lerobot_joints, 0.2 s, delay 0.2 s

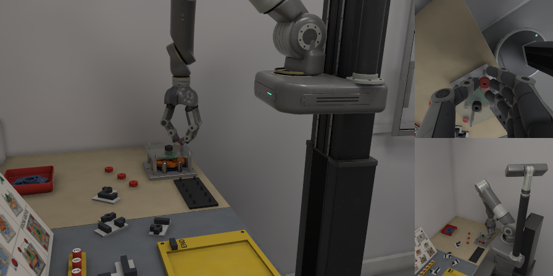R joints -4 41 -41 134 57 33 105, 370 -211 97, 0 0 -100, -90 43 0, 19, tips 0 -20 175, 30 13 176, 0 22 178, -30 13 176. Torso joints 873. Base. Camera 500 1081 467, -16 -95 -28, -99 16 2
{"j1.pos": -4.0, "j2.pos": 41.1, "j3.pos": -41.3, "j4.pos": 133.7, "j5.pos": 56.8, "j6.pos": 33.1, "j7.pos": 105.0, "grip.pos": 12, "thumb_x.pos": 0.0, "thumb_y.pos": -20.5, "thumb_z.pos": 175.4, "index_x.pos": 30.3, "index_y.pos": 12.9, "index_z.pos": 176.1, "middle_x.pos": 0.0, "middle_y.pos": 21.8, "middle_z.pos": 178.3, "ring_x.pos": -30.3, "ring_y.pos": 13.4, "ring_z.pos": 175.9, "t1.pos": 873.2, "forward.pos": 0.0, "left.pos": 0.0, "turn_left.pos": 0.0}

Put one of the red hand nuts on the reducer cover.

{"j1.pos": -11.7, "j2.pos": 47.1, "j3.pos": -50.2, "j4.pos": 133.4, "j5.pos": 61.7, "j6.pos": 42.2, "j7.pos": 143.2, "grip.pos": 3, "thumb_x.pos": 0.0, "thumb_y.pos": -13.1, "thumb_z.pos": 172.5, "index_x.pos": 30.3, "index_y.pos": 12.8, "index_z.pos": 176.1, "middle_x.pos": 0.0, "middle_y.pos": 9.0, "middle_z.pos": 174.3, "ring_x.pos": -30.3, "ring_y.pos": 13.1, "ring_z.pos": 175.7, "t1.pos": 873.1, "forward.pos": 0.2, "left.pos": -0.1, "turn_left.pos": 0.0}
